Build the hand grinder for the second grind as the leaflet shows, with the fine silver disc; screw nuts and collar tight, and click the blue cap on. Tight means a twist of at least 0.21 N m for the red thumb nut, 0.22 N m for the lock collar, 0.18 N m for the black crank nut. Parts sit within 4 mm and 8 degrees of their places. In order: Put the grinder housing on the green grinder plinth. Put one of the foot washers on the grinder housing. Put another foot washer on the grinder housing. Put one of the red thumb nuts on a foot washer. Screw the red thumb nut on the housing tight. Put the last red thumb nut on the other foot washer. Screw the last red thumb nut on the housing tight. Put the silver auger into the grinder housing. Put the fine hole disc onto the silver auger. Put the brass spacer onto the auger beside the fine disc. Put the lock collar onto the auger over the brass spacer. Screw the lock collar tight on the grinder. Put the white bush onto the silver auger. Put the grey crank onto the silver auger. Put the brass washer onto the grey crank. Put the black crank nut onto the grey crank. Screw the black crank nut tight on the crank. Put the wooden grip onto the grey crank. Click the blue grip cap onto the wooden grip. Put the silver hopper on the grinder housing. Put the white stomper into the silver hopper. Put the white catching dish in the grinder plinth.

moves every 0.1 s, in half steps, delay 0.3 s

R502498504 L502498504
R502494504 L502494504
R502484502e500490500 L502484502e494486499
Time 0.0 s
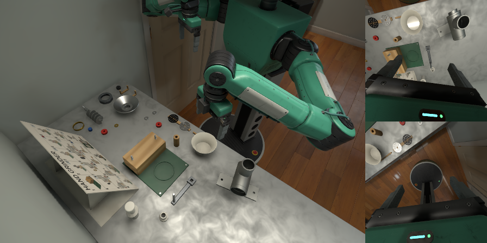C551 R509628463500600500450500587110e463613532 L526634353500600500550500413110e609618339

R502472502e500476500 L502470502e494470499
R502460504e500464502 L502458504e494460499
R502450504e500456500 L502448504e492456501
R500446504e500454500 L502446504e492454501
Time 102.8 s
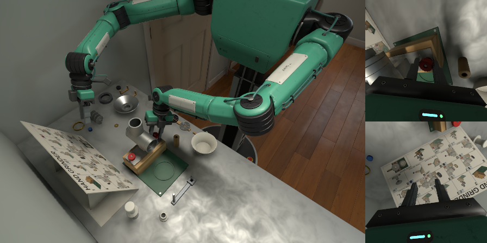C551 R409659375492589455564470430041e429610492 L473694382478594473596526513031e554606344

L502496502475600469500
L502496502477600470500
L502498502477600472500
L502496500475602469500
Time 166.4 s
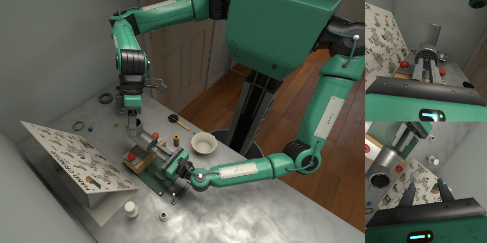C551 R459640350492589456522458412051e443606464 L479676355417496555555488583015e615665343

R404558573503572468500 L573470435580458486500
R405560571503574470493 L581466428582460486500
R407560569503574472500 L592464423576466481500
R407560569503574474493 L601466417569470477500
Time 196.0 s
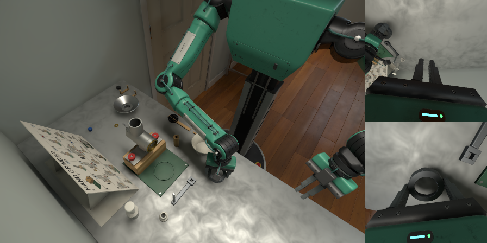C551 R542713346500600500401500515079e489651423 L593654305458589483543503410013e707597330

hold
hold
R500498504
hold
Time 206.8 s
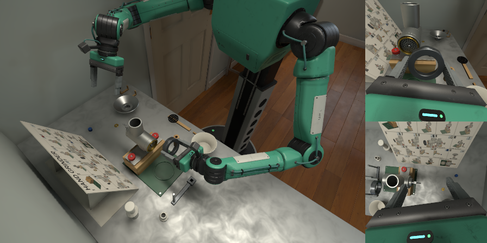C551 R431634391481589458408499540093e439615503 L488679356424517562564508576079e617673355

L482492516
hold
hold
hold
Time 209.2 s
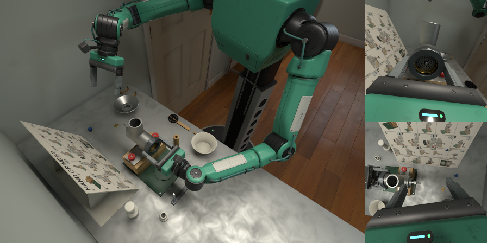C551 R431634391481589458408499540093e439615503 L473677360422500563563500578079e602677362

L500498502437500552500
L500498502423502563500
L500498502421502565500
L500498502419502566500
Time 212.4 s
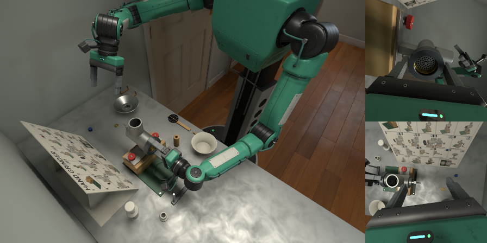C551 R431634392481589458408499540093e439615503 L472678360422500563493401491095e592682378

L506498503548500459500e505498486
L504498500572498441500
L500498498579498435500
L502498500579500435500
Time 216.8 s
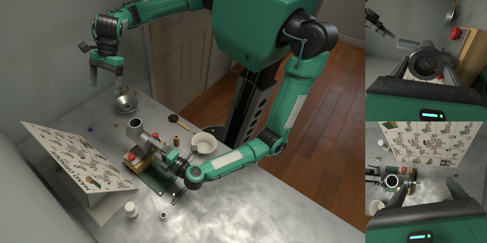C551 R431634392481589458408499540093e439615503 L472677360422501562490598486079e598680371

L502502502420502562500
L502502502422502563500
L502502500422502563500
L502502500419502564500
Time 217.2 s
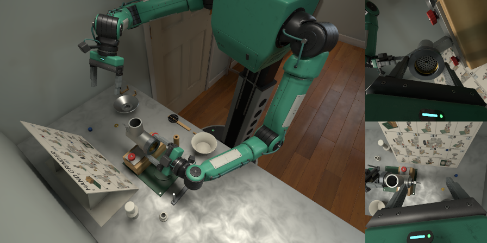C551 R431634392481589458408499540093e439615503 L472677360422501562450559436079e596681374

L502502500419502564500
L502502500420502562500
L502502500422502563500
L500502500420502562500
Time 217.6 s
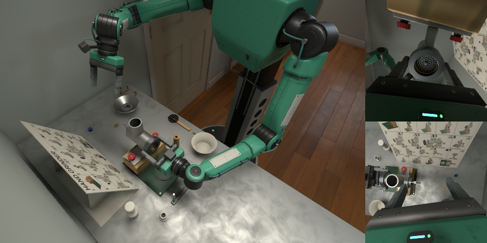C551 R431634392481589458408499540093e439615503 L472677360422500562438495422079e595681375

L500502500420502562500
L500502500420502562500
L500502500420502562500
L500502500437502548500
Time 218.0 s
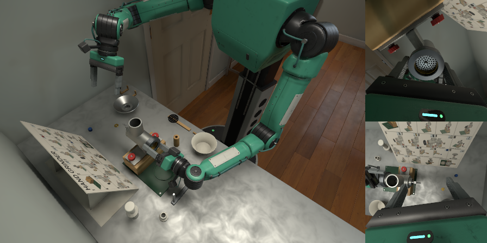C551 R431634392481589458408499540093e439615503 L472677361422500562462422451079e593682378

L500502500468502523500
hold
hold
L500502498498500498517
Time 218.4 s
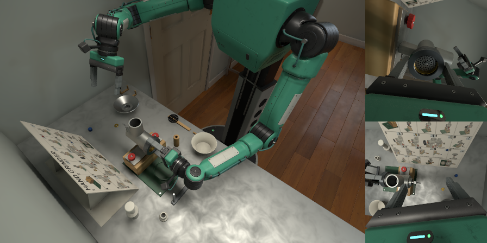C551 R431634392481589458408499540093e439615503 L472677361422499562493401490079e592682379

hold
hold
L504496502500500498500
L504496502507500495500
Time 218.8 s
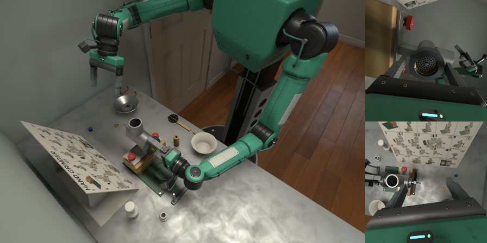C551 R431634391481589458408499540093e439615503 L472678360422500563493401492096e592682379

L502498502533500473500
L502498500563500448500
L502498500577500437500
L502498500579500435500
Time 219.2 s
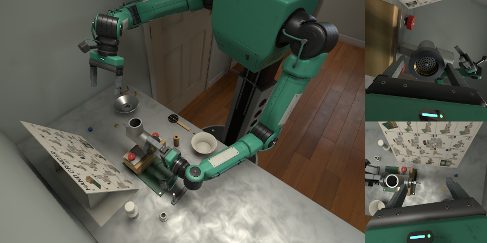C551 R431634392481589458408499540093e439615503 L472678361422501563485403482096e592682378

L502498500579498435500
L502498500579498435500
L504498502579500435500e504496484
L502498502579500435500
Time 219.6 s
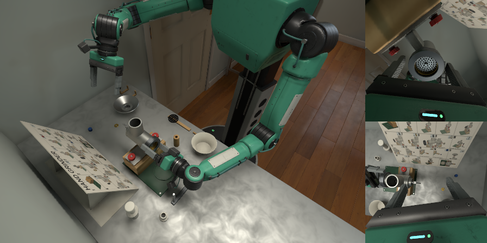C551 R431634392481589458408499540093e439615503 L472678360422501563450438439096e593682377

L502498500579498435500
L504498500579498435500
L504498502581500436500
L502498500581500436500
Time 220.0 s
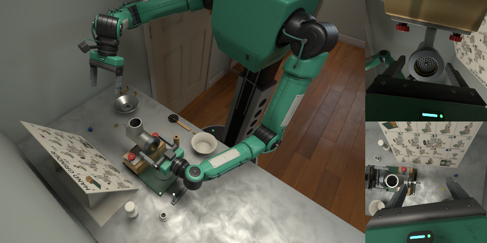C551 R431634392481589458408499540093e439615503 L472678361422501563439519423096e595681374

L502498500579500435500
L502500500579498435500
L502500502579498435500
L504498502578500437500
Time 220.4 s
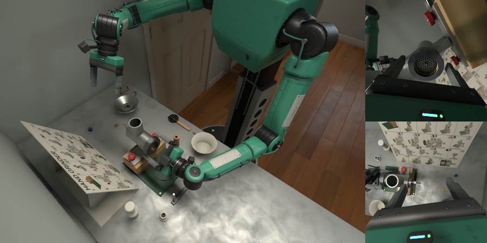C551 R431634392481589458408499540093e439615503 L472678361422501563465582455096e596681372

L502496500581500436500e504492480
L502498500579498435500
L502498500579498435500
L504498502581500436500
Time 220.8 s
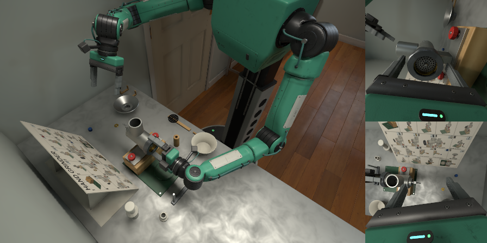C551 R431634392481589458408499540093e439615503 L472678361422501563511599512096e598680370

L502498502579500435500
L502498500579498435500
L502498500579498435500
L502498500574498441500
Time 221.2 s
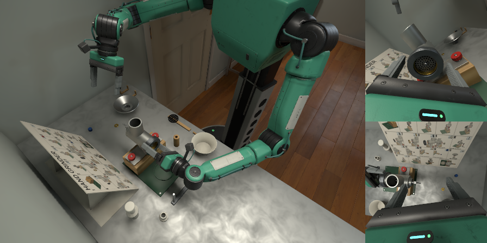C551 R431634392481589458408499540093e439615503 L472678361423501563551560561096e599679366

L502498502546500462500
L502500502517500488500
L502498500
L502498500500500500460
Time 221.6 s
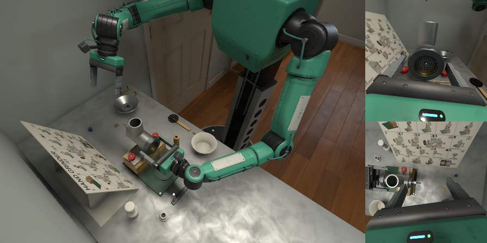C551 R431634391481589458408499540093e439615503 L472678361422501563563501578096e601678364

L502498500498500500460
L502498502498500500460
L504498502500500500460
L504498502493500505490
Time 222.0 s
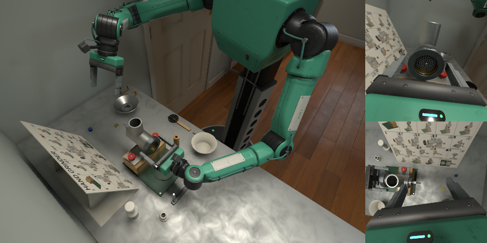C551 R431634392481589458408499540093e439615503 L472678361422501563563500578078e601678363

L504498502465500529490
L502498502434500554490
L504498502419502566500
L504498502417502570500
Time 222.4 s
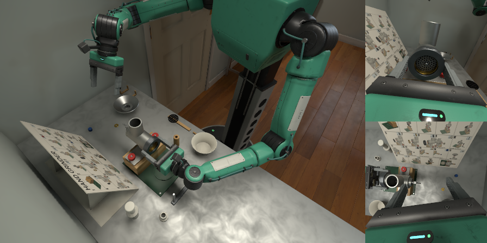C551 R431634391481589458408499540093e439615503 L472678361422501563562513577078e601678364

L504498504417502568500e489504511
L506498505417502568500
L506500505417502568500
L506500505415504568500
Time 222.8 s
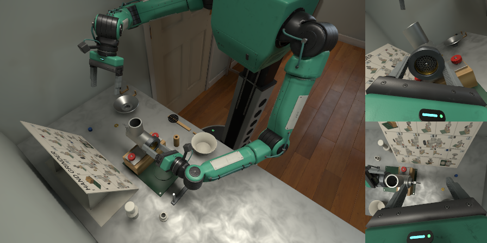C551 R431634392481589458408499540093e439615503 L472678361422501562538580547078e599679368

L506500505415504568500
L506500505415504566500
L506502505415504566500
L508502505415502566500
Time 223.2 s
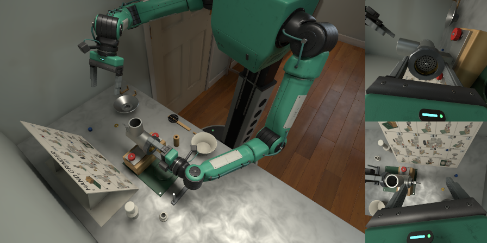C551 R431634392481589458408499540093e439615503 L472677361422501562491599487078e597680371

L508502505415502566500
L506504505415502566500
L506504505415502566500
L506504503415502566500
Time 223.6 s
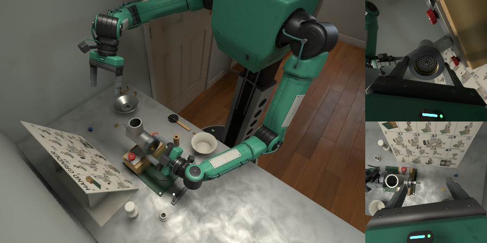C551 R431634392481589458408499540093e439615503 L472677361422500562449557435078e595681374

L506504503415502566500
L506504503415502566500
L504504500413502568500
L506500501411502572490
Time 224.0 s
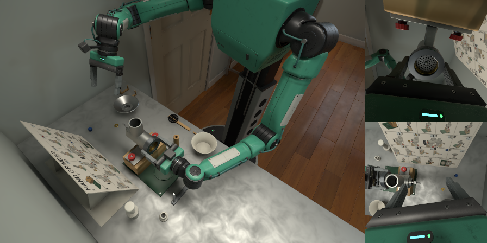C551 R431634392481589458408499540093e439615503 L472677361422500562439481423078e594682377

L504502502411502572490
L504500502417502566490
L504502502448498543490
L502502502476500520490
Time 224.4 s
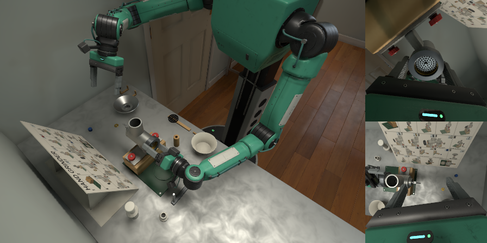C551 R431634392481589458408499540093e439615503 L472677361423501563464417457079e593682377

L504502502489500507460
L504502502494500503490
L504502502496502502490
L504500502496502502490
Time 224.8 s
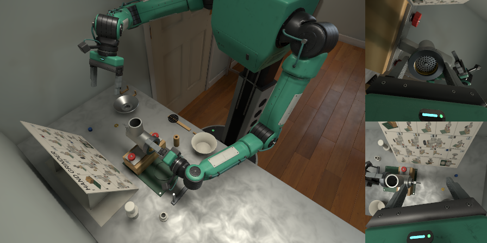C551 R431634392481589458408499540093e439615503 L472677361422500562481405477079e593682379

hold
hold
L504500502489500507500
L504500502483502512500
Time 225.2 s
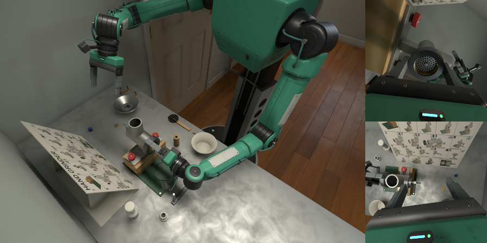C551 R431634392481589458408499540093e439615503 L472677361422500562482404477079e593682378

L504500502487502509500
hold
hold
L504502502498500500514
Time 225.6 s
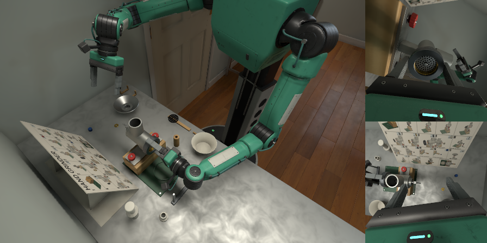C551 R431634392481589458408499540093e439615503 L472677361422500563487402484078e592682379

hold
hold
L502496500498500502500
hold
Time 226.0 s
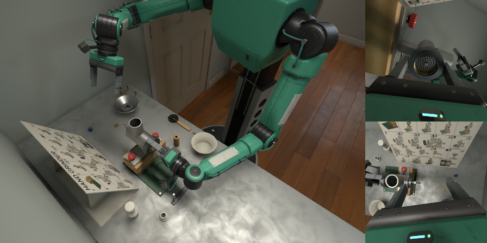C551 R431634392481589458408499540093e439615503 L472678361422500563487402484092e593682379

hold
hold
R502498502493530485500 L522498484
R500498502487562471500 L539496468
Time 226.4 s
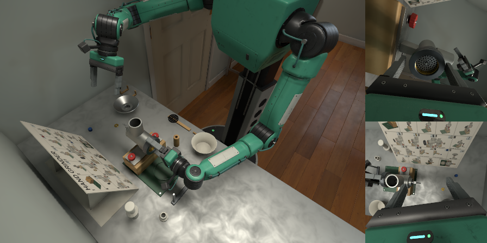C551 R431634392481589458408499540093e439615503 L472678361422501563487402485092e593682379

R500498502483580464500 L548486457
R500498502482584462500 L545476450502500498493
R500498502481578464500 L534466441509500491500
R500498502485566468500 L525458432520500478488
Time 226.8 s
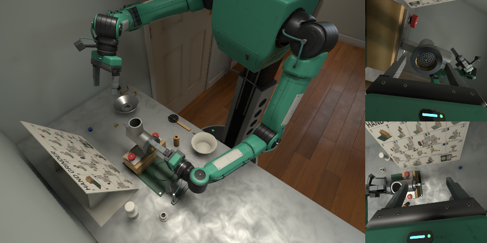C551 R431634392481589459431518570093e440618502 L479676355422501562487402485092e597682376

R500500502492540481500 L514464439540500460500
L509476449556498445495
L506488456562494438500
L506494458565492434495e505476450
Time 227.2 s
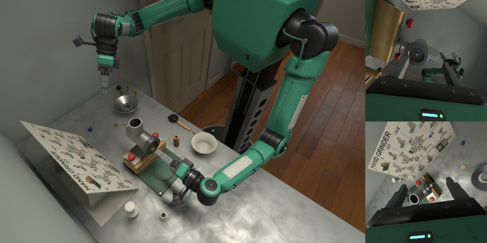C551 R430634392481589458476537590093e442623500 L484669342422504563471409469079e599679366

Re498494500 L504498460567492432500
L504502460567490432496
L502508464567488434500
L504512464567486434495
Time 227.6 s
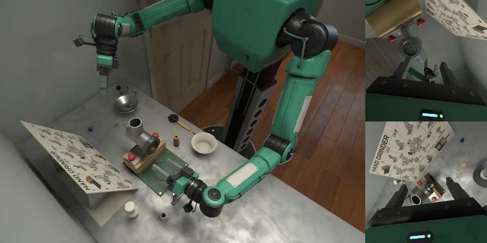C551 R430634392481589459476537590093e442624500 L485668333422510562442449436069e600675358

L503514466567484432500
L503516466567482432496
L503518466565480434500
L503522468565480434496
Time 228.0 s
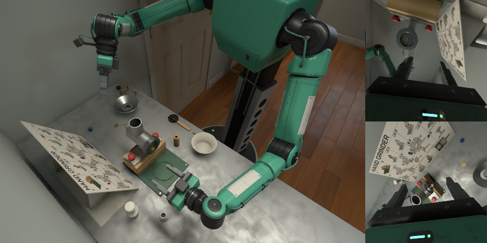C551 R430634392481589459476537590093e442623500 L485671324423518562443526422060e600669348

L503524470565478432500
L503528472565476434500
L503528472565472436500
L502532476565472434500e490480477
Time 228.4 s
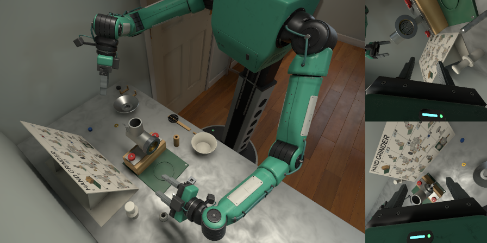C551 R430634392481589459476537590093e442623500 L486676317425526561482580444052e599665343

L500534476563470434500e486478477
L502536476563468436503
L502538478563466436500
L502540480563466436494
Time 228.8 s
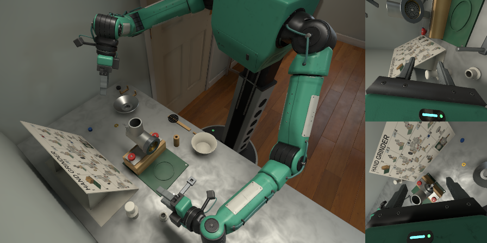C551 R430634392481589459476537590093e442623500 L486683311427533559533594489052e598661338

L502542482560464438500
L502544484560462438500
L503544488560460438500
L505540492558460439500
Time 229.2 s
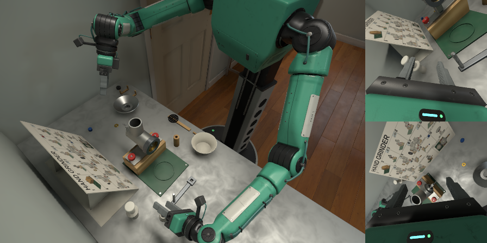C551 R430634392481589459476537590093e442623500 L486692306429540558567562541049e594658336

L504536496543468454500
L502528500525478470500
L502514502512490485500
L502504502
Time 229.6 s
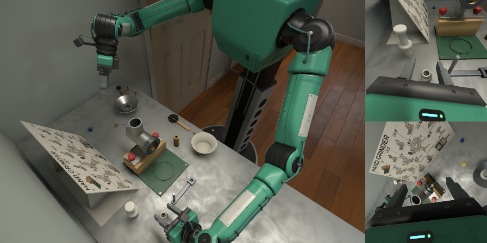C551 R430634392481589459476537590093e442623500 L487701304431545557567512573049e592657336

hold
L502498504500500502500
hold
hold
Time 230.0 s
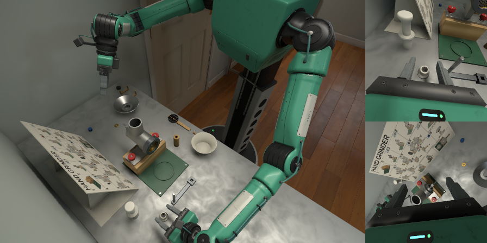C551 R430634392481589459476537590093e442623500 L487704303432547556563499578049e590657336

L500496502
R500498504
R499496506
R499496506
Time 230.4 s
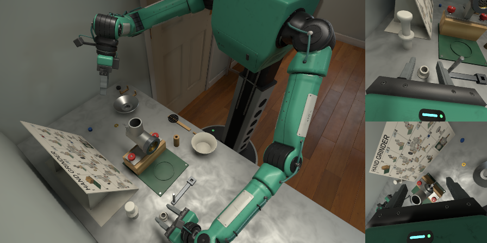C551 R430634392481589459476537590093e442623500 L487704303431547556563500578049e591657336

hold
hold
L502514504
L502530504
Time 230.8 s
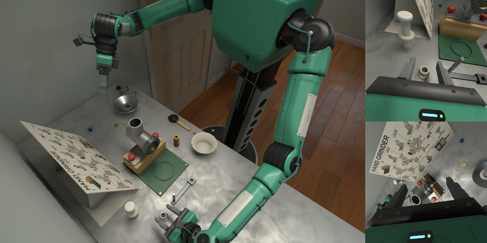C551 R430634392481589459476537590093e442623501 L486704303431547556563500578049e590657336

L499536506
L500534504
L502532502
L502524502
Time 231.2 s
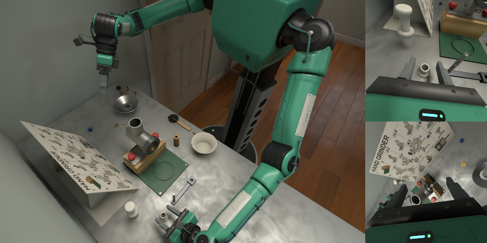C551 R430634392481589459476537590093e442623501 L486709304431546556563500578049e588657337

L502512502
hold
hold
L502498502500500498460
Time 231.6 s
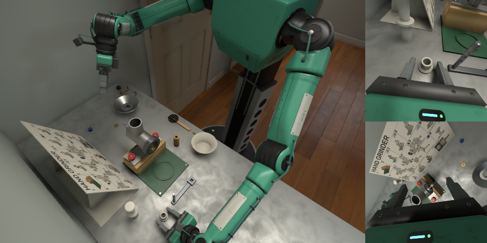C551 R430634392481589459476537590093e442623501 L486715304431546556563500578049e584656338

L502498502500500500460
L502498504500500500460
L502498504500500500490
L502498504500500500490
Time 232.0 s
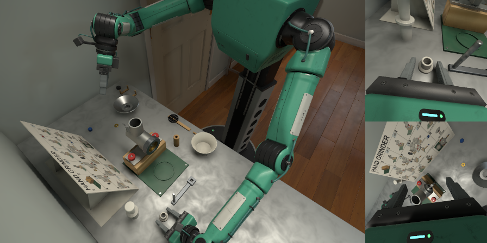C551 R430634392481589459476537590093e442623501 L486715304431547556563499578037e583656338

L502498502500500500490
hold
hold
hold
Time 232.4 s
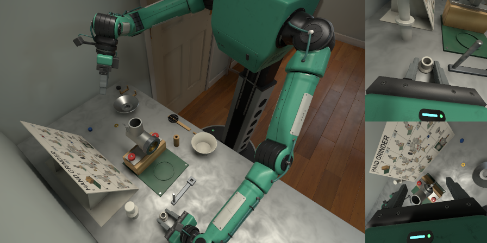C551 R430634392481589459476537590093e442623501 L486715304431546556563500578035e583656338

hold
L504472502498500500500e519500492
L502444504494502503500e541502492
L499414508472508519500e557508494
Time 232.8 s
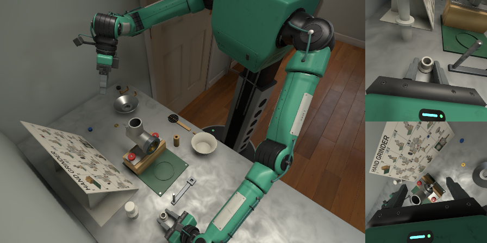C551 R430634392481589459476537590093e442623501 L486715304431546556563500578035e583656338

L491396513452516536500e560510498
L484382525446518541500e553508497
L477376534446518539500e541502496
L472376541444518535500
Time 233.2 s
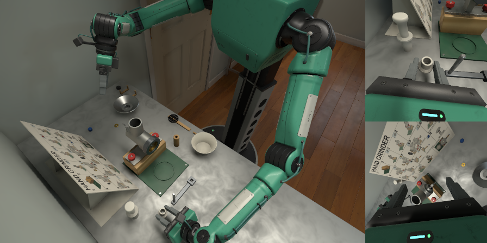C551 R430634392481589459476537590093e442623501 L485699305428548550566523572035e596658336

L469378547445518533500
L464382555443518533500
L462386559439520532500
L457392566435520530500
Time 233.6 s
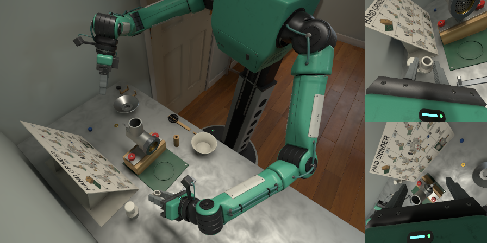C551 R430634392481589459476537590093e442623501 L479673313422548540562565544035e604658335

L453400572433520528500
L448412581429520527500
L443420589423520527500
L440434597419522524500
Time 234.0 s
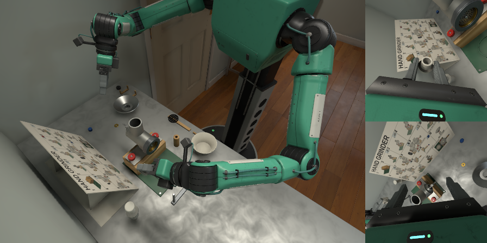C551 R430634392481589459476537590093e442623501 L470650327417547529548587497035e601655332

L438448598415522522500
L440468601410522519500
L442488601408520515500
L444508599408520511500
